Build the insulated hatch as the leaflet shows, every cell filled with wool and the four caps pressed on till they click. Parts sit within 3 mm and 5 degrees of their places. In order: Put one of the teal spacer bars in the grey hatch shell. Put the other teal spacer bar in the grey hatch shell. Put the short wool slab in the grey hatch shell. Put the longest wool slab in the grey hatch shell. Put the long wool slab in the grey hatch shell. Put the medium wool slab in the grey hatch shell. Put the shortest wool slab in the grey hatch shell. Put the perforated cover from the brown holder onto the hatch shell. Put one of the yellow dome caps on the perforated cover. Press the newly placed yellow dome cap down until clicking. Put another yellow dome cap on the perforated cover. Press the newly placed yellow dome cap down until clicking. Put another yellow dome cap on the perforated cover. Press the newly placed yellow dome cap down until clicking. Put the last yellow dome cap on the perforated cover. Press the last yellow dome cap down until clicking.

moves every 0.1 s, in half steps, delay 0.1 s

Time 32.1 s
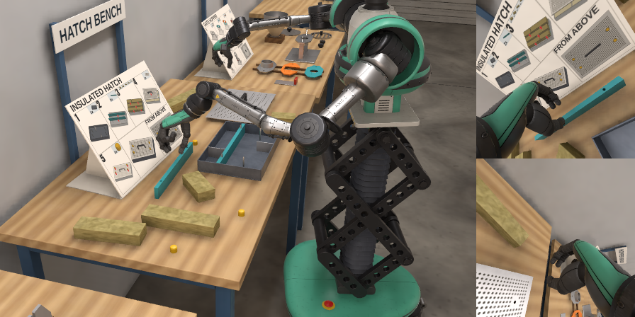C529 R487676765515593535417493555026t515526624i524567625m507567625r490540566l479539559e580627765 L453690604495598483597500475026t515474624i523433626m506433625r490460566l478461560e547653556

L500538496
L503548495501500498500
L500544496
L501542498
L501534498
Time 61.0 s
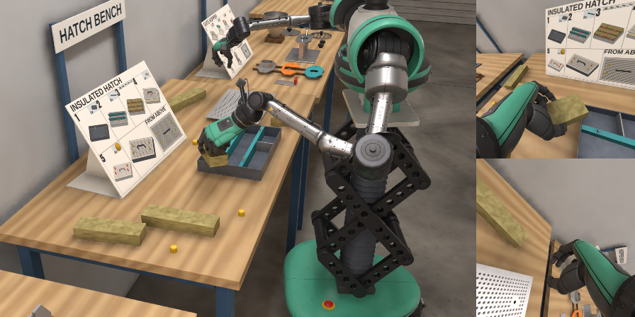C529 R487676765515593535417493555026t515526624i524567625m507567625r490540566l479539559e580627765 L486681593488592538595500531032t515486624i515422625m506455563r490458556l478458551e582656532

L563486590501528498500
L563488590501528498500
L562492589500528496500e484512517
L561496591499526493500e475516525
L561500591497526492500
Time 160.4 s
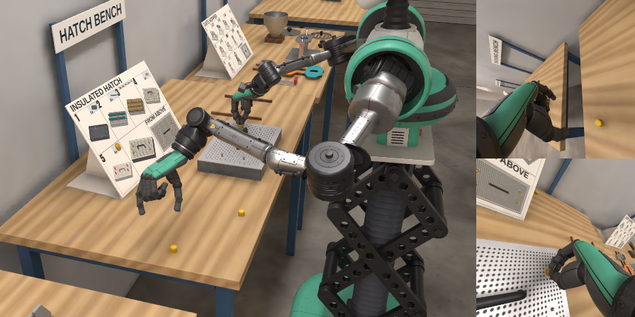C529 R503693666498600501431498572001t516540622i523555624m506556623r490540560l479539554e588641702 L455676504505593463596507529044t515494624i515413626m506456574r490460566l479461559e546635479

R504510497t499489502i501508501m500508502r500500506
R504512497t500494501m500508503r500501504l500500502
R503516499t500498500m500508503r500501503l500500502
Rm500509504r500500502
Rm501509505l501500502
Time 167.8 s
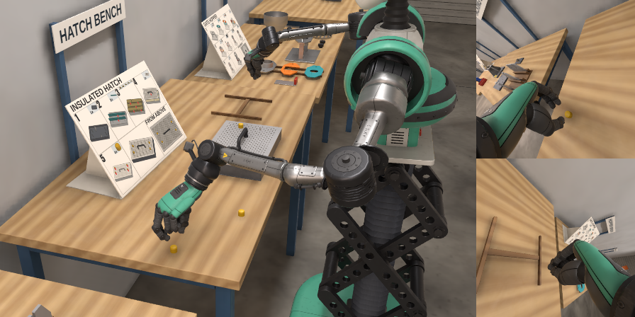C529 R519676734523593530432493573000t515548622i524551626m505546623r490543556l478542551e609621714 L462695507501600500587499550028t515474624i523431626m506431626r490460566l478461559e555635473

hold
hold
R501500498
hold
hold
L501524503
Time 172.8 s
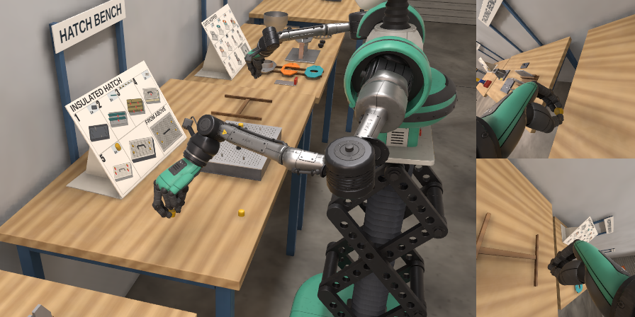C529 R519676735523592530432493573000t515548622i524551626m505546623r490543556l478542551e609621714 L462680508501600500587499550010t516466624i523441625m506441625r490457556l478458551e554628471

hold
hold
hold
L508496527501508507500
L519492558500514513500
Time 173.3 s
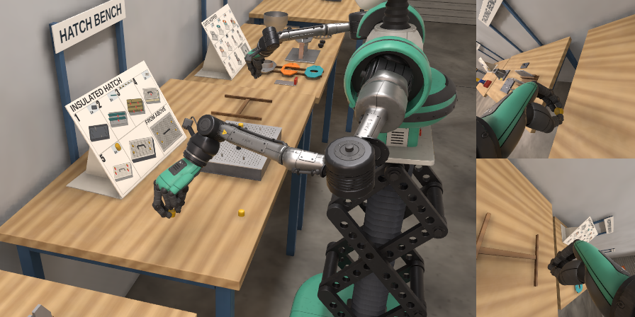C529 R519676735523592530432493573000t515548622i524551626m505546623r490543556l478542551e609621714 L462680508500600500587500550010t516466624i524441625m506440625r490457556l478458551e554628471

L528488585500518518500
L533486601500520521500
L533486608502524522500
L533488608502524522500t500491497i499504499m500504498
L533490608501524519500t500490497m500505498
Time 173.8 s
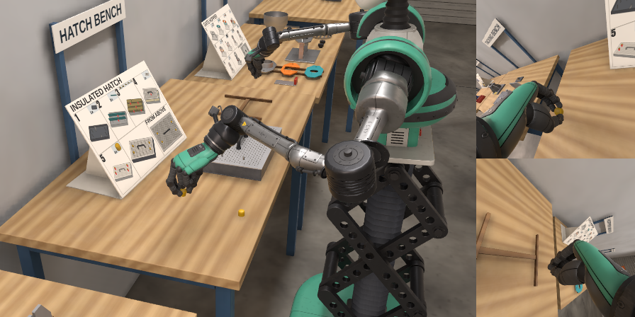C529 R519676735523592530432493573000t515548622i524551626m505546623r490543556l478542551e609621714 L469677532483599502593516533010t516466624i524441625m506440625r490457556l478458551e554634473

L532490607501524516500t500493498i499503499m500503499
L530492606499524511500
L529496608499524506500m500504499e473552551
L528498610497524501500e467550559
L528500610497524496500e462548568
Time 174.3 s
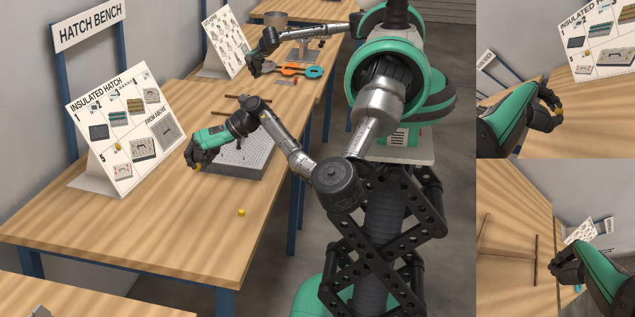C529 R519676735523592530432493573000t515548622i524551626m505546623r490543556l478542551e609621714 L476675560474596506596526513010t515466624i524441625m506440625r490457556l478458551e548648485

L528502610496524491500t500492498i499504499m500505498e459546578
L526504609493524487500t500490497e457538586
L525506611493524483500i499505499e456528592
L525510611492524480500t501490497e457520595
L525512608491522479500
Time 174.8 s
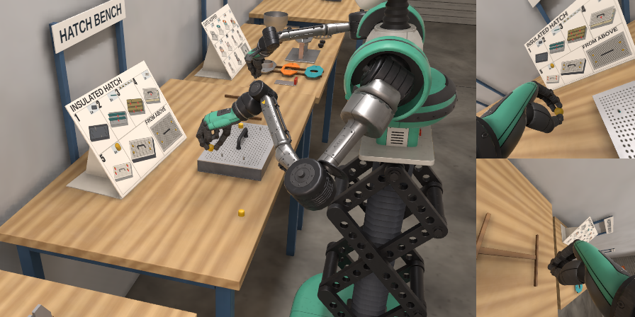C529 R519676735523592530432493573000t515548622i524551626m505546623r490543556l478542551e609621714 L483676589486599505598515491010t515466624i524442625m506441625r490457556l478458551e537658508

L523518602492522480500
L519536585495518484500
L513554561495514488500
L509564534
L504558514
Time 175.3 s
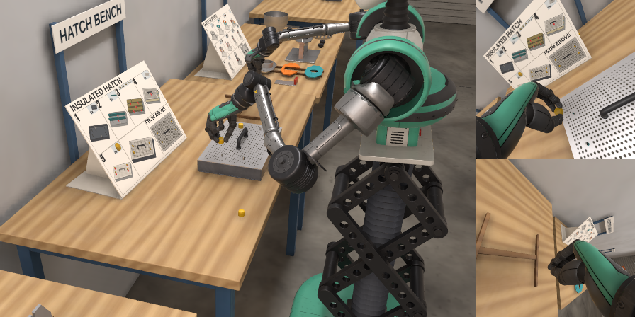C529 R519676735523592530432493573000t515548622i524551626m505546623r490543556l478542551e609621714 L489686611501600499597499475010t515466624i524442625m506441625r490457556l478458551e534661525

L501538503
Lt500493498i499502499m500504498
L500502500500500500500
hold
hold
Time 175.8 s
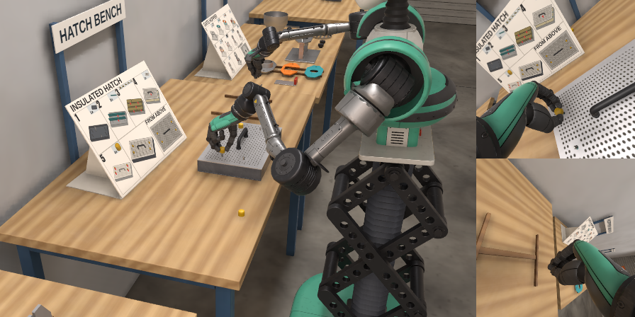C529 R519676735523592530432493573000t515548622i524551626m505546623r490543556l478542551e609621714 L489692612501600499597499474010t515466624i523441625m506441625r490457556l478458551e535662525

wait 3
Li500503499
hold
Lt501492498
Li499503499m500505498
hold
Lt500491497
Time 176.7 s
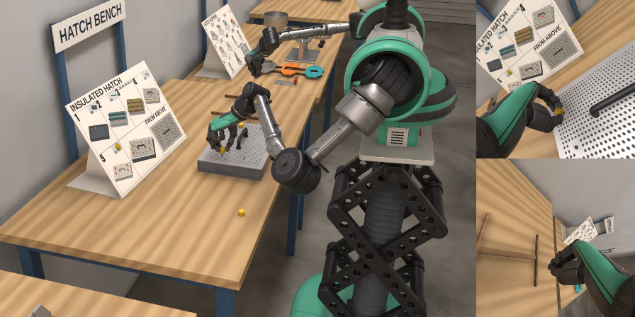C529 R519676735523592530432493573000t515548622i524551626m505546623r490543556l478542551e609621714 L489692612501600499597499474010t515466624i524441625m506441625r490457556l478458551e535662525

Li499504499
hold
hold
hold
Lt501490497m500506497
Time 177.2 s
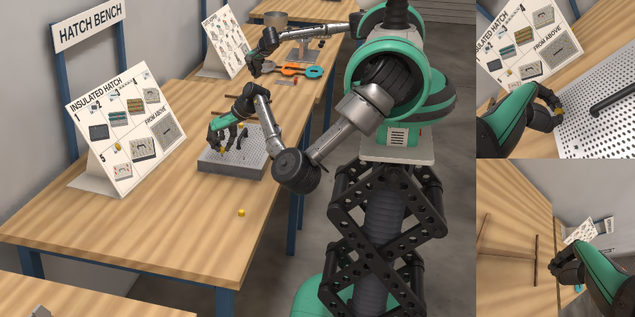C529 R519676735523592530432493573000t515548622i524551626m505546623r490543556l478542551e609621714 L489692612501600499597499474010t515466624i524441625m507441625r490457556l478458551e535662525

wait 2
L498502499
L497504501
L497506501
L500506500
L501508498
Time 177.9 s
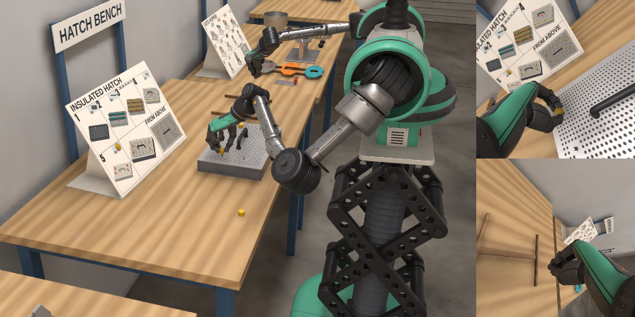C529 R519676735523592530432493573000t515548622i524551626m505546623r490543556l478542551e609621714 L489693612501600499597499474010t515466624i524441625m507441625r490457556l478458551e536662525

L501508498
L500506500
L502504501
hold
L500502500
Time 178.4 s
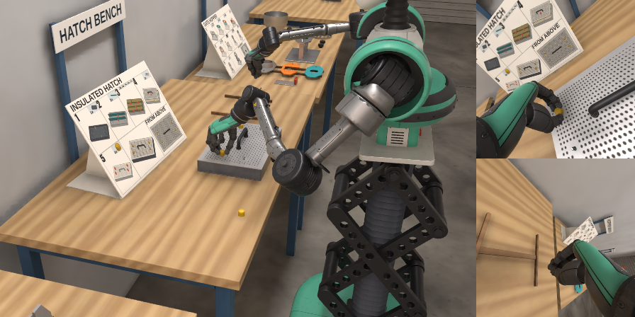C529 R519676735523592530432493573000t515548622i524551626m505546623r490543556l478542551e609621714 L489695612501600499597499474010t515466624i524441625m507441625r490457556l478458551e536663525

hold
hold
hold
L500502500t500495499i500502500m500503499
Lt499500500i500501500m500501500
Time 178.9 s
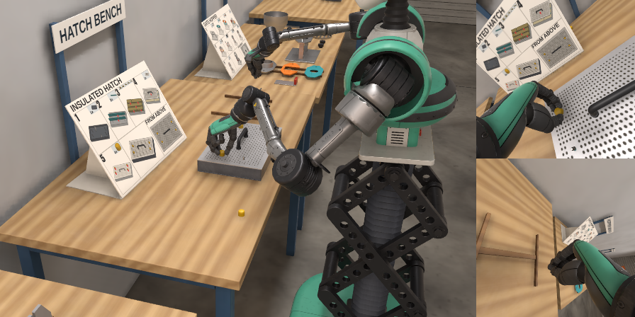C529 R519676735523592530432493573000t515548622i524551626m505546623r490543556l478542551e609621714 L489695612501600499597499474010t515466624i524441626m507440625r490457556l478458551e536663525

Lt500501500i500499500m500499500
L501496498t500501500i500498500m500498500
L501490498t500502500i500497500m500497500
L500484500t500503500i500497500m500497500
L500480500t500503500i500495500m500497500r500501501l500500501e491490500
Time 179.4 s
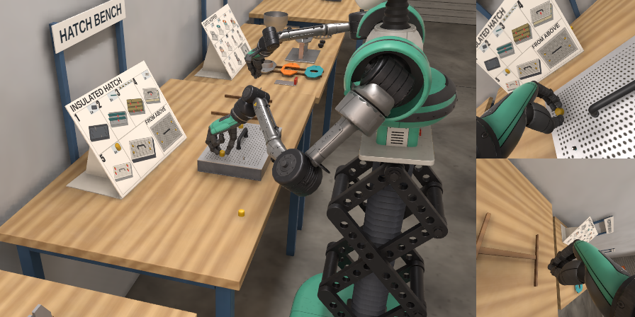C529 R519676735523592530432493573000t515548622i524551626m505546623r490543556l478542551e609621714 L489694612501600499597499474017t515469624i524438626m507437625r490457556l478458551e536663525

L500482500r500502504l500502504
L500490500m500498500r500501503l500501503
Lt500501500r500502506l501502505
Lr500501505l500500503
Lr500500504l500500503
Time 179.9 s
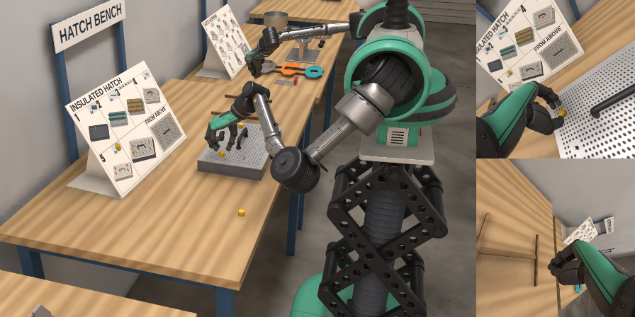C529 R519676735523592530432493573000t515548622i524551626m505546623r490543556l478542551e609621714 L489692612501600499597499474022t515471624i524434626m507434625r490460563l478460557e535661525

Lr500500502l500500502
Lt500495500i500506500m500505500r500501503l501501503
L501504498l501501502
L501506498i500507499m500505500
L500508500t500496500m500505500
L500508500t500499500i500501500m500501500
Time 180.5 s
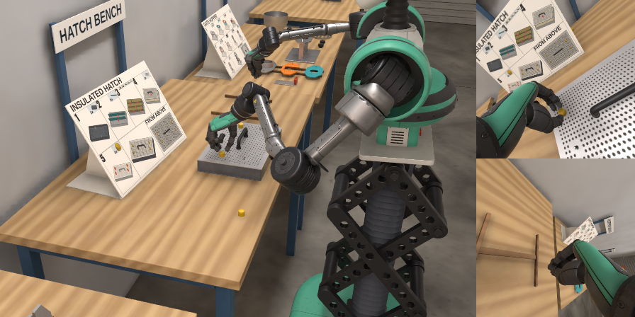C529 R519676735523592530432493573000t515548622i524551626m505546623r490543556l478542551e609621714 L489693611501600499597499474011t515467624i524441625m507440625r490460566l479461560e535662525

L500508500t501492498i499504499m499504498r500499498l500500499
L500508500t500498500i500501500m500502500r500499500l500499500
L500508500t500495498i499502499m500503499r500500499l500500499
L502508501t501490496i499504498m500506498r500500497l500500498
L503510499t501487495i499505498m499507497l501500497
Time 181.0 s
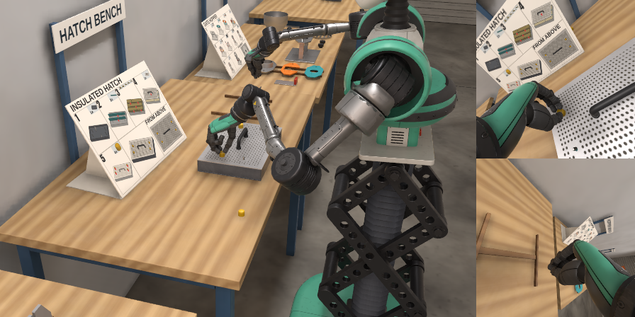C529 R519676735523592530432493573000t515548622i524551626m505546623r490543556l478542551e609621714 L488694612500600499597499474003t516462623i523444624m506443625r490460565l479461559e536662525

L503512499r500500497
Lt501488495i499506498m499508496r500500497l501499498
Ll500500498
Lt501489496i499505498m500507497r499500497l500500498
Ll500500498
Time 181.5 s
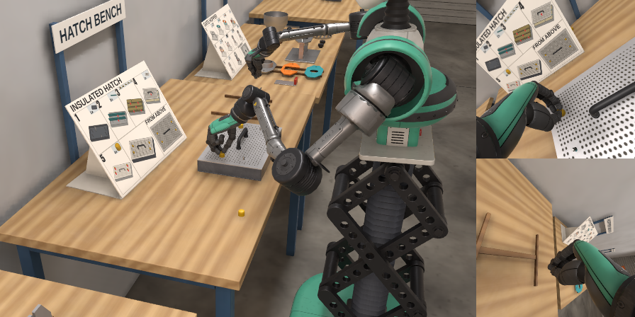C529 R519676735523592530432493573000t515548622i524551626m505546623r490543556l478542551e609621714 L488695612500600499597500474000t515459622i523445624m506443625r490460559l479460554e536662525

Lt501490496r500499497l500499498
Lm500506497l500499498
Lt501491497i499504499r500499498l500499498
L503512499t501492497r499499499
Ll500499499
L503514499r500498499
Lm500505498
Li499503499
hold
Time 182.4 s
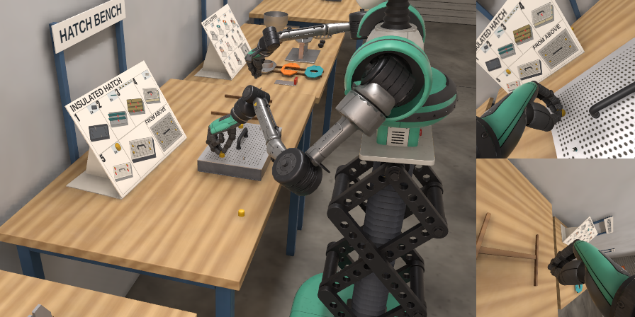C529 R519676735523592530432493573000t515548622i524551626m505546623r490543556l478542551e609621714 L488694612500600499597500474000t515459622i523445624m506443625r490457556l478458551e536662524

hold
L503510499
L503506499t501496499i500501500m500503499r500501502l501501501
Lt500504501i500496500m501498500r500504504l500500503
L502504501t500510502i500493501m501495500r500502508l500502504
L502508501t500511502i500492501m501494501r500501505l501502507
L502510501t500511502i501493501m500495501r500500503
Lt500505501m500498501r500500502
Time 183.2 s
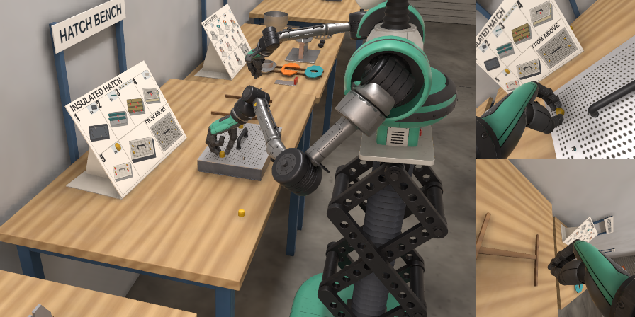C529 R519676735523592530432493573000t515548622i524551626m505546623r490543556l478542551e609621714 L489696612501600499597499474018t515470624i523437625m507437625r490460563l479461558e536662525

Lt500501500i500499500r500500502l500500501
Lt500499500i500501500r500500502
Lm500500499
Lt500499500
Lt500494500i500504500m500506500
Li500504500m500505500
Lt500495500i500505500m500502500
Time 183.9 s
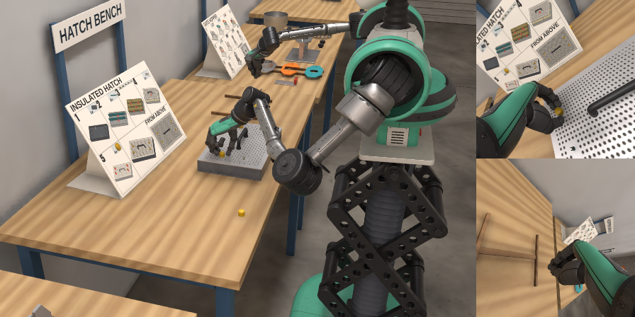C529 R519676735523592530432493573000t515548622i524551626m505546623r490543556l478542551e609621714 L489696612501600499597499474014t515467625i524439625m507438626r490460566l479461559e536662525

Lt500499499i500501500m500502499
Lt500495498i499502499m500504498r500500499l500500499
Lr500500497l500500498
L501500498t500496499l500500497
L501496498r500500497
L501492498m499503499r500499498l500499498
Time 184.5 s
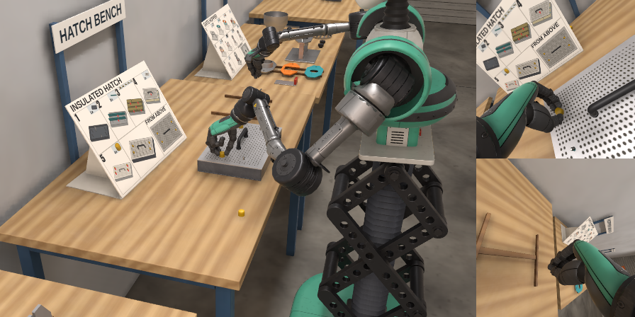C529 R519676735523592530432493573000t515548622i524551626m505546623r490543556l478542551e609621714 L489696612501600499597499474011t515466624i524439625m507439625r490460563l478461557e536662525

L500490500
L500486500t500496499r500499499
L500482500t500497500
L500486500t500499500
L500494500t500499500m500501500l501500499
